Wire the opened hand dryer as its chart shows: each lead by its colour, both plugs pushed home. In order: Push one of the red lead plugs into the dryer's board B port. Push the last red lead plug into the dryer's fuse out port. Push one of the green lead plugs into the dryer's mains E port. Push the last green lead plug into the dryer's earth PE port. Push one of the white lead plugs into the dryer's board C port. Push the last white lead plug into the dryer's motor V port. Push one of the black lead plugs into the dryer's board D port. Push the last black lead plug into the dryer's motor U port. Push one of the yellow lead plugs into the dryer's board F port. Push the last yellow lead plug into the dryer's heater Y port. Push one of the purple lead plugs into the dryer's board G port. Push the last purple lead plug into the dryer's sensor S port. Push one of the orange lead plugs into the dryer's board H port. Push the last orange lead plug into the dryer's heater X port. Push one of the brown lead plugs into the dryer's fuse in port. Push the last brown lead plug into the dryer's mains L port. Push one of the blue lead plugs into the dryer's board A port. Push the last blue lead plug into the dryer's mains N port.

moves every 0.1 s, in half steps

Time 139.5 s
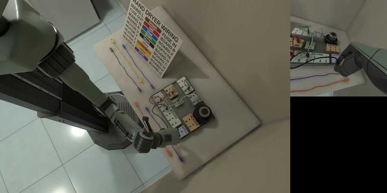C573 R510759277493598516599505509000t520544648i523568650m508554576r486552568e426745313

R596448530512460500500
R593454541514460501500
R590460551514460503500
R585464565514460503500
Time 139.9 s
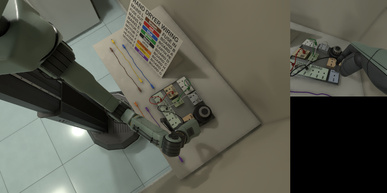C573 R527751285486597521593506536000t520544648i523568650m508554576r486552568e447736302

R580468580515462502500
R573476592515462502500
R568482599514462503500
R561496603515462505500
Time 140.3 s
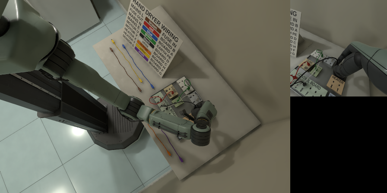C573 R545745306474593525576504565000t520544648i523568650m508554576r486552568e465725302

R551512602516464507500
R537528595514466508500
R525542586514468508500
R509558567512474509500
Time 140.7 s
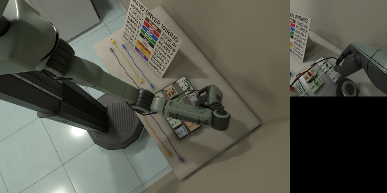C573 R552752326461588526557501582000t521544648i523568650m508554576r486552568e478716308

R496570547511480510500
R491570527507486507500
R487564510503492505500
R490552504t503532486i505467483
